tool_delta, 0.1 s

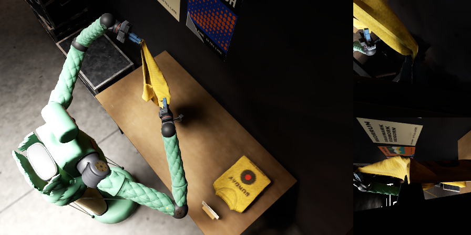R -114 1559 886, -12 5 99, 27 96 -2, 4. L -247 1287 1119, 84 28 -46, 44 -85 30, 5. Base. Camera 2184, -3 90 44, 100 3 0

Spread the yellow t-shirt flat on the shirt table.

R513495490491501512496 L511487490501499492495 B500500500
